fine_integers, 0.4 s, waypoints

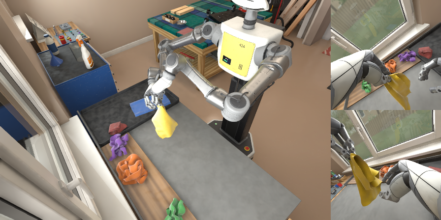R 615 -140 236, -1 86 -51, 100 1 0, 28, tips 15 29 134, 25 72 135, 6 73 135, -11 73 131. L 655 -43 362, 0 0 -100, -100 -1 0, 0, tips 17 -42 135, 24 -56 136, 7 -57 136, -11 -51 131. Base. Camera 1025 611 1061, -37 -59 -72, -81 58 -7
61454,-14009,23591,-15788,-15976,-9022,2754,1499,2894,13425,2457,7216,13547,611,7320,13544,-1130,7335,13122,65518,-4272,36172,-22255,22121,-40,0,1701,-4182,13514,2361,-5574,13591,746,-5711,13629,-1122,-5125,13108,0,0,0

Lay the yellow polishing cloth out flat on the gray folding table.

61995,-8676,23548,-15082,-15126,-9747,2785,1526,2879,13464,2482,7204,13514,608,7313,13547,-1133,7283,13125,65507,-4296,36193,-22257,22124,-38,0,1977,-6550,12537,2148,-4156,12982,640,-4894,13229,-1121,-5150,13177,-3,-14,1
